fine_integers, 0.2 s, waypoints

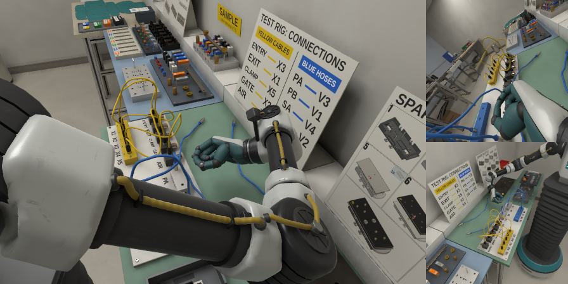R 374 -330 973, -33 86 -38, 94 28 -19, 0, tips 18 41 105, 20 50 106, 6 45 63, -10 43 56, -22 42 51. Base. Camera -151 -354 1480, 77 -4 -64, -5 -100 0
37355,-33004,97316,-13051,-15410,-6480,0,1807,4132,10499,1969,4964,10554,643,4487,6256,-988,4338,5583,-2172,4189,5059,0,0,0

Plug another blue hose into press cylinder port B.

37475,-34692,94838,-14389,-17878,-5507,1177,1697,2677,10565,1768,6742,10794,645,4435,6924,-1029,3988,6557,-2091,3916,5743,-16,-31,4
